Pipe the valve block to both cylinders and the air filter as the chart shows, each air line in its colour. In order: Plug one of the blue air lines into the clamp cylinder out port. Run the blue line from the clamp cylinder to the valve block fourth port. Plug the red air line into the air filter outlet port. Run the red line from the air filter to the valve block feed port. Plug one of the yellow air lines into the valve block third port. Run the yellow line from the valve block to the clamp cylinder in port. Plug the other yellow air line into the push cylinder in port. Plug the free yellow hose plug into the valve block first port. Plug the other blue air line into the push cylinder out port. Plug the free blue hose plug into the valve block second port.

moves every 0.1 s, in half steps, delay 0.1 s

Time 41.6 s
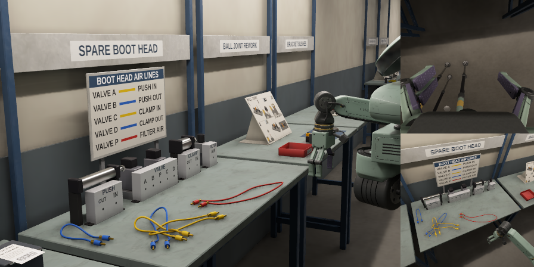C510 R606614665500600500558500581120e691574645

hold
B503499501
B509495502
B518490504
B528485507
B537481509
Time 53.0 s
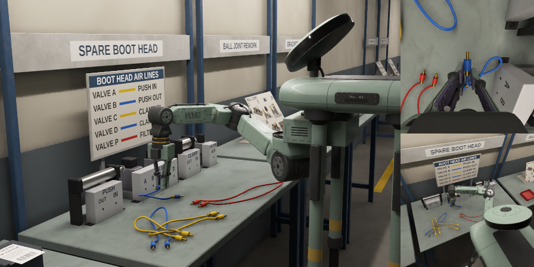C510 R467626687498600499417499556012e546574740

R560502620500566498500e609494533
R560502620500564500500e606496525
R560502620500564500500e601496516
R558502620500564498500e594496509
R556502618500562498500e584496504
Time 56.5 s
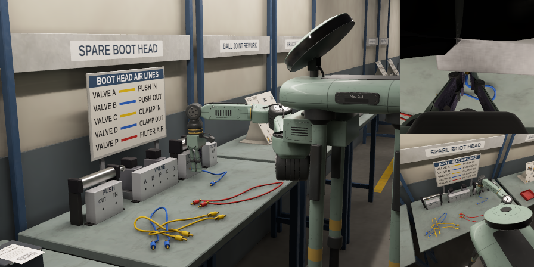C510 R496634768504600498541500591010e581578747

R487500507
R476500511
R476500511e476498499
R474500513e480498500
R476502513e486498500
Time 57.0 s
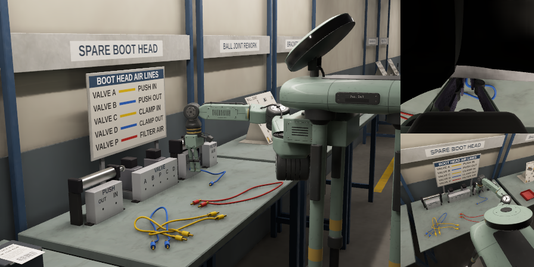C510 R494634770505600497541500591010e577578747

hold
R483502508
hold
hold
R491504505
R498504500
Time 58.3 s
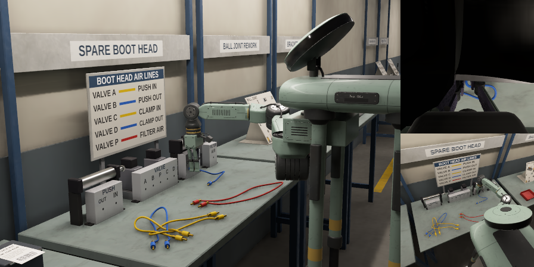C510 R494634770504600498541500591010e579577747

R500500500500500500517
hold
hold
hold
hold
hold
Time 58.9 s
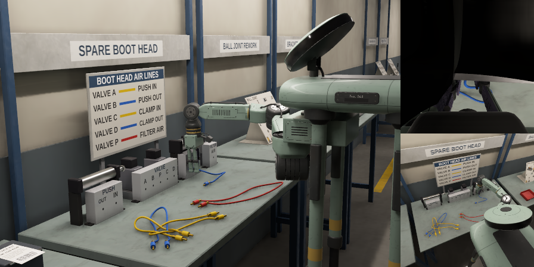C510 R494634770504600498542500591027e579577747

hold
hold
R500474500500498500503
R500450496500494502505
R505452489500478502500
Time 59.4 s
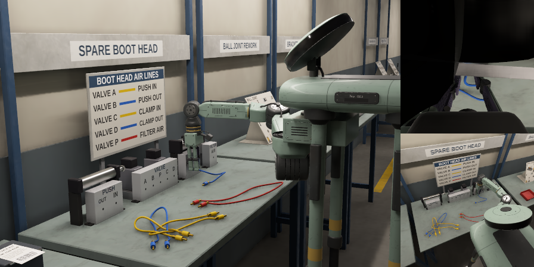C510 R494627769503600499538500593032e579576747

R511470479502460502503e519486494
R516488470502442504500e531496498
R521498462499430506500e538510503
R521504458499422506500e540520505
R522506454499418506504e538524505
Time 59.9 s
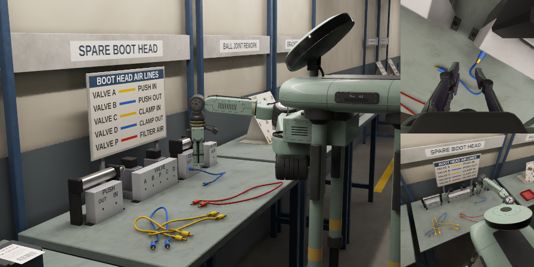C510 R498625761499600500484500599034e587576746

R524506454497418506500e536528504
R524508454495416505500e532530504
R521510458496422503500
R519514462496432503500
R515518472496448502500
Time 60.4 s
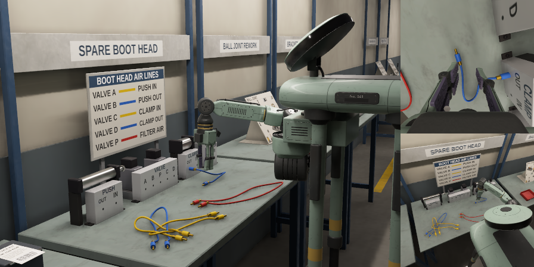C510 R504627749495600496422499563038e595585748

R511522479496462502500
R505516489498480500500e506508501
Re502494498
R500500500500500500500
hold
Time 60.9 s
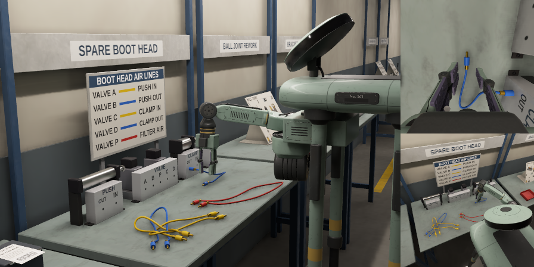C510 R505631746496600493412499548038e597587748

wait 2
R502518500502502498492
R502538500506504497489
R502544500506502497500
R500540498504502497500
R500534500
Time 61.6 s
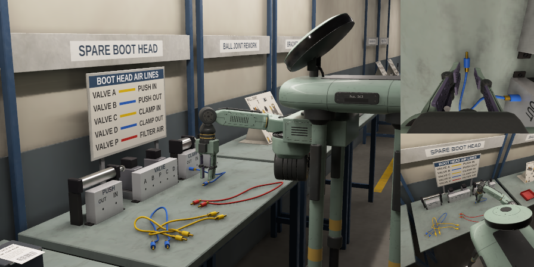C510 R506638746498600497413500549027e596591749

R500524500
hold
R500502500
R500502500500500500473
hold
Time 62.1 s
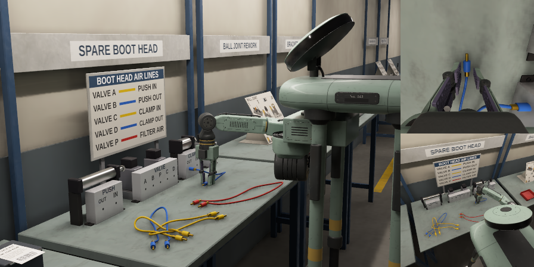C510 R506642746499600498413500550027e596592749

hold
hold
hold
hold
hold
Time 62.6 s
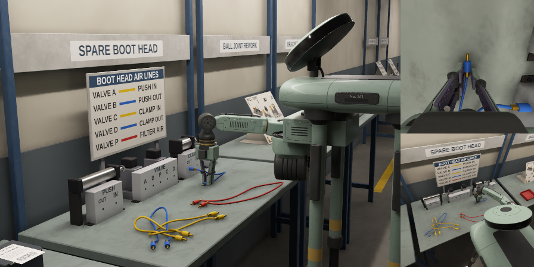C510 R506642746499600498414500550013e596592749

hold
hold
hold
R500474500e500484498
R500446500e501464494
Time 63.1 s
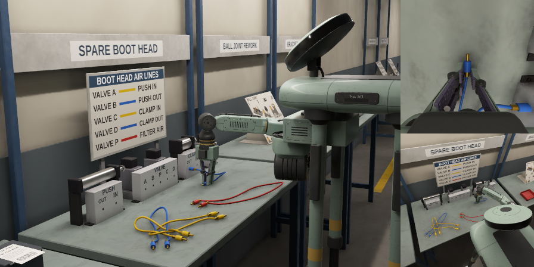C510 R506642746499600498413500550013e596591749

R498430498500506500500
R495430495500516500500
R487452492500532500500
R481476488500550500500e483468494
R476492483500566500500e481466494
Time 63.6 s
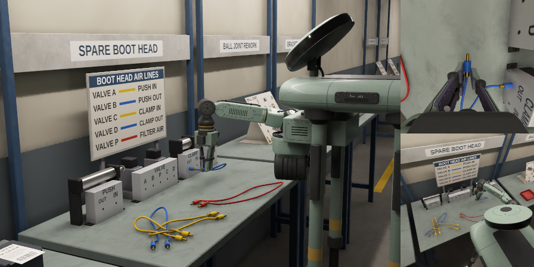C510 R504626745498600498424499565013e594581747

R472498479500576500500e479466493
R470502478500582500500e475468493
R468504480500584500500e475468491
R466506480498584500500e468492500
R464510482498580500500e463506506
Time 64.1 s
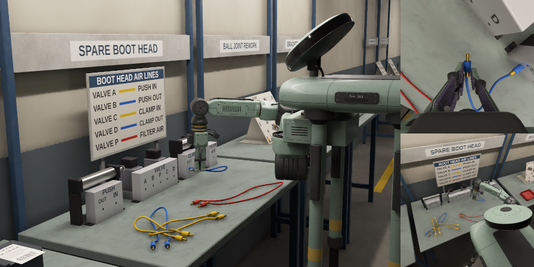C510 R496626739498600500487500599013e586574746

R461518487500572500500
R461522493500560500500
R460528501500542500500
R463532508500528500500
R477520507500514502500
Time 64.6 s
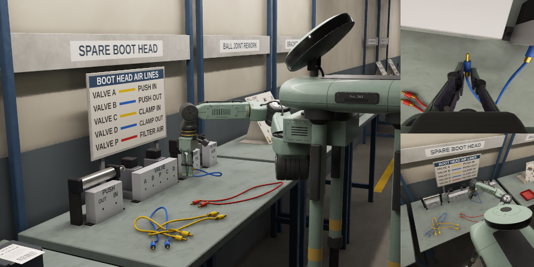C510 R484633738499600501543500590013e575575746

hold
hold
hold
R500502500
hold
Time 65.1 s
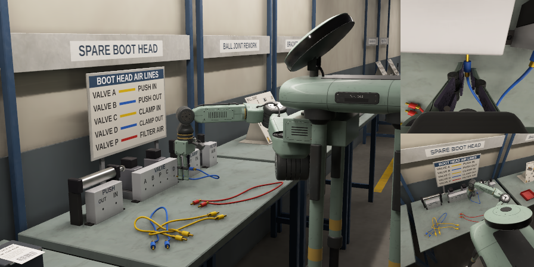C510 R483634738498600501544501590013e575576747

R500500500
hold
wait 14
R494498503
R485498506500502498500e484492496
R485500506
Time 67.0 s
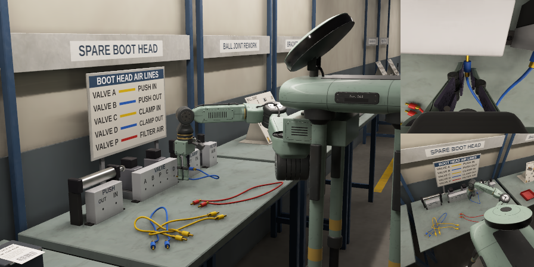C510 R482634739498600501544501590013e573575746

R485500506
R487500507
R485500508
R481502510
R481502510
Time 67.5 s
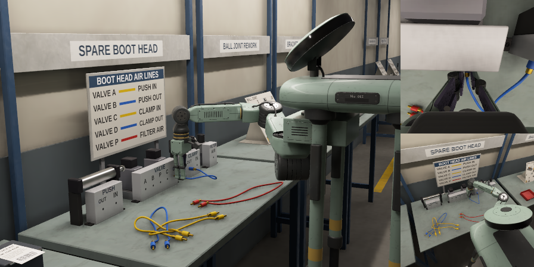C510 R479633741499600500545500589013e569575746

R479502510
R476502511
R481502510502500504500
hold
hold
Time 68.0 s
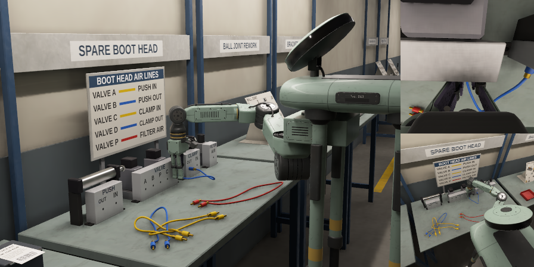C510 R477633742501600500545500589013e567576746

R494502503
R500502500
R502500498
hold
hold
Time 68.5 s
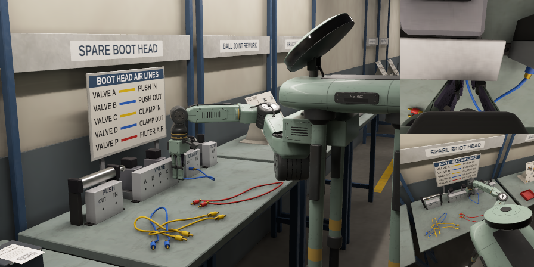C510 R477634742498600501545500589013e569576746

R500500498500500500514
hold
hold
hold
hold
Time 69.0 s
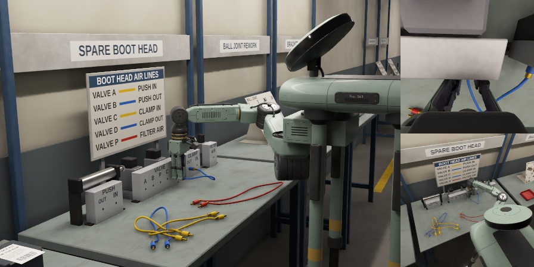C510 R478634741498600501545500589027e569576746

hold
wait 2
R500470500500500500503e501478492
R500438498500498500505e499478492
R506426483500490500500e501484494
R514436463500478500500e505480493
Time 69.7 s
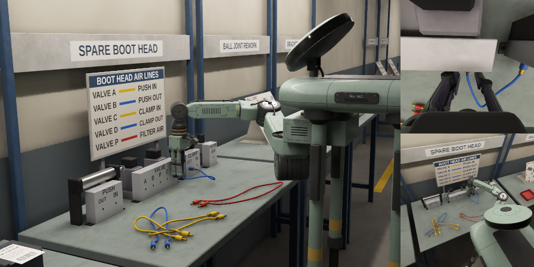C510 R478625741498600501543500590032e569573745

R524462432500458498500
R534492403500440498504
R540508388500430498500e509510505
R543510378498426498500e502510504
R543508374498424498500e489512505
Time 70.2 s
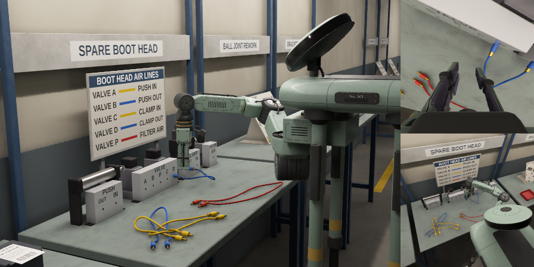C510 R486619718498600501496499600036e572572745

R543510376498424498503e475514503
R540518386498430498500e468516502
R536528404500440498500e464520502
R524544430498456498500e468524502
R513552459498474498500
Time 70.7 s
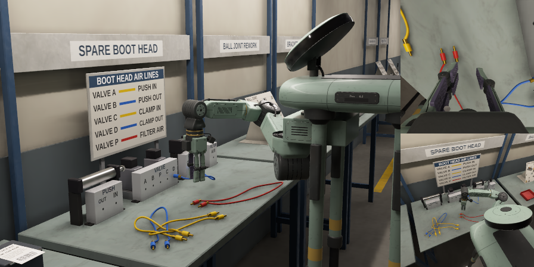C510 R496624688499600501438499578039e564576746

R506536483
hold
R500502498498500500500
hold
hold
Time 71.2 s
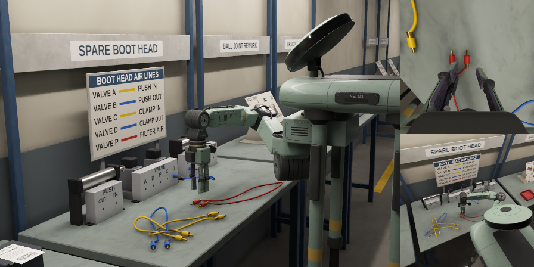C510 R497630684500600500432500573039e563579746

hold
R500514500500518500496
R502530498500534500492
R504540497500538500500
R502542496500534500500
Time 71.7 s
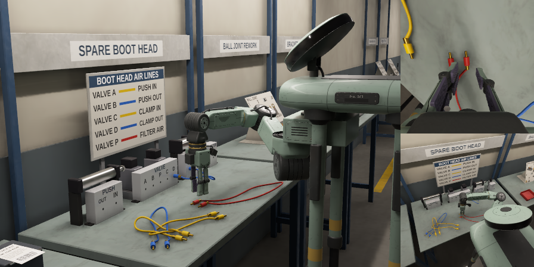C510 R498635684500600500445500583032e563579746

R502538498500520500500e502502502
R500530500500506500469e500504502
R500516500
hold
hold
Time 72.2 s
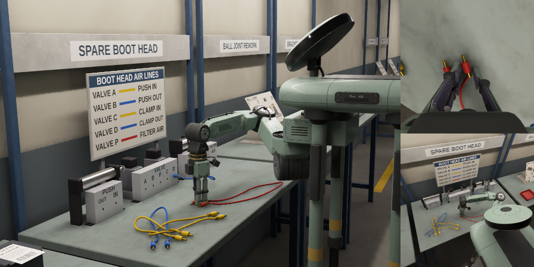C510 R498642684500600500456500590018e563580747

hold
hold
hold
hold
hold
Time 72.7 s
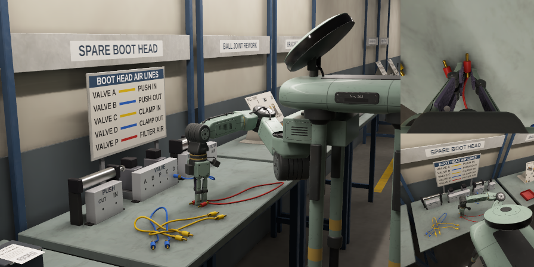C510 R498642684500600500456500590013e563580747

hold
R500472500
R500442504
R504422515500504500500e523470495
R508420533500508500500e541472497
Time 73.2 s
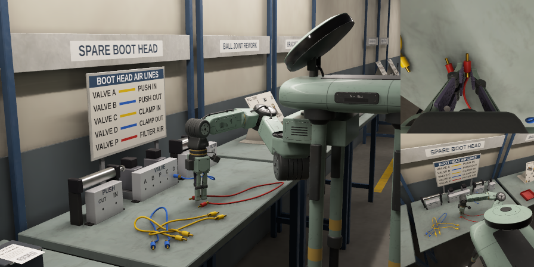C510 R498634684500600500456500590013e565576746

R518448571500514502500e568494504
R526484604498520502500e591518511
R530500618498524502500e598528510
R530502620500526502500e590528503
R530502620502526502500e581524498
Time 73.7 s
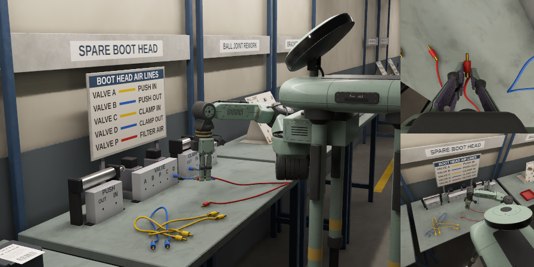C510 R505625711497600499474501597013e588580747

R530504620502524500500e571524496
R530504620502524500500e561518493
R530502618502524502500e554514490
R532502621502526502500e545516491
R530504618502524502500e533510492
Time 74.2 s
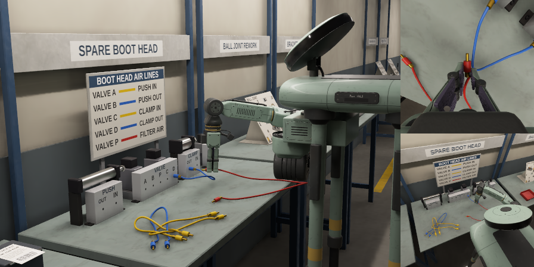C510 R513625740496600499495501600013e604585745

R528504620502524502500
R528502618502524502500
R530502620504526502500e506504499
R530502620504526502500e500498500
R530502620504524502500e492500503
